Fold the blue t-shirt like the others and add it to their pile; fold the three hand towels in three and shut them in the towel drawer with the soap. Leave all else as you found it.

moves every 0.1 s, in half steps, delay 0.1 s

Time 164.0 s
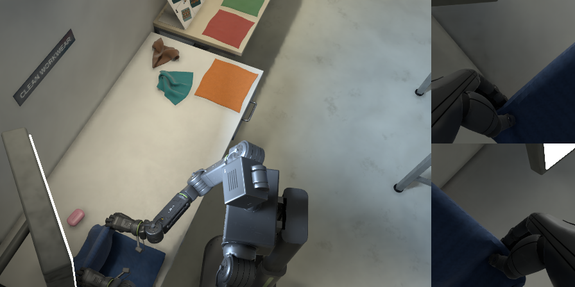C560 R403890376431570518432429519003t518533603i516550606m504547605r489542602l477543592e495886424 L385889329433570525566571475004t512469604i517452606m503454605r489457603l476458592e496879278

R539530490498502496500 L537532489498500496500
R529522493498500496500 L527524492498500496500
R518514496 L516516495
R510508499 L510508497
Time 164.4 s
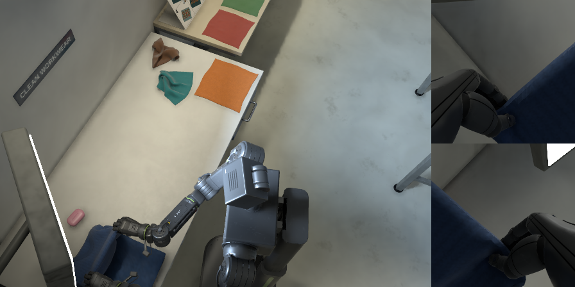C560 R409895374434573518430431519003t518533603i516550606m504547605r489542602l477543592e501890422 L391895327435572524568569475004t512469604i517453606m503454605r489457603l476458592e501880276

hold
L504498500
hold
hold
hold
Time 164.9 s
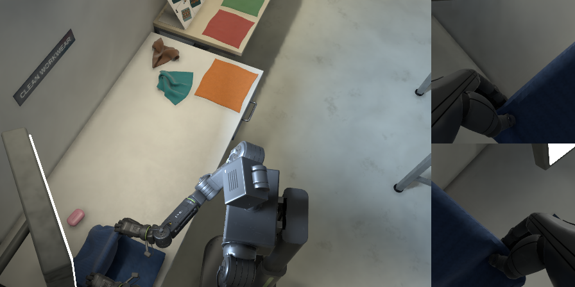C560 R410897373434573518429432519003t518533603i516550606m504547605r489542602l477543592e502891422 L392896327436573524568568475004t512469604i517453606m503454605r489457603l476458592e502880276

hold
R506500501 L504502500
R510504497 L508506499
R517514493500502498500 L516516495498500498500
R523522492498502496500 L525522492498500496500
R531532489 L531532489499500494500
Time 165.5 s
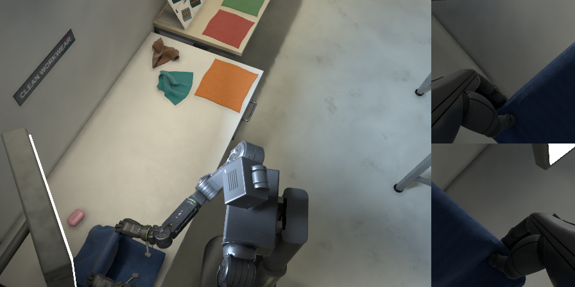C560 R411898373434573518429432519003t518533603i516550606m504547605r489542602l477543592e503891421 L393897326436573524569568474004t512469604i517453606m503454605r489457603l476458592e503880276

R539538488499500494500 L537540487499500494500
R543542486499500494500 L539544488497500494500
R545542488499500494500 L541544488
R545544486499500494500e516508501 L541544488497500494500
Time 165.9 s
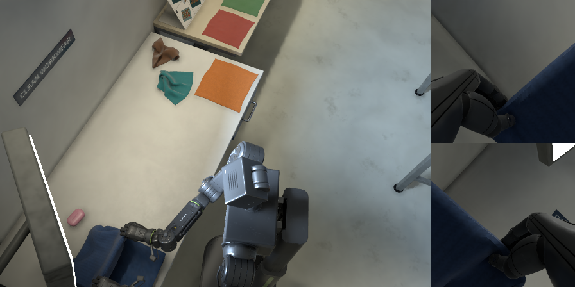C560 R416903370437575518427434520003t518533603i516550606m504547605r489542602l477543592e506893420 L398903324439575523571566474004t512469604i517453606m503454605r489457603l476458592e508881274

R543544486499500494500e514506501 L541546488
R544546484497500494500e512506499 L540546484497500494500
R542546484497500494500e510504499 L540544484497500494500
R540546484499500494500e510504497 L540544484497500494500
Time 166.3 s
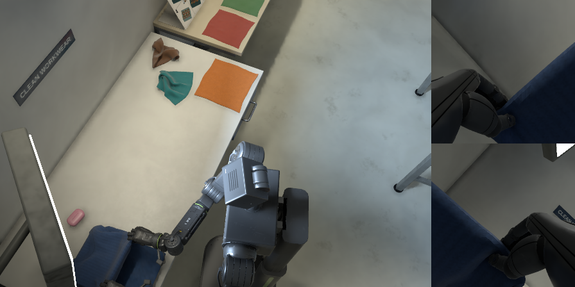C560 R423911368439577517425437521003t518533603i516550606m504547605r489542602l477543592e509894420 L404911322441578522573563473004t512470604i517453606m503454605r489457603l476458592e513882273

R537546485499500494500e511504495 L540546484499500494500
R537544485499500494500e508502497 L540548484499500494500
R539544488499500494500e510502497 L540548484
R541544486499500494500e508502497 L539548486498498496500
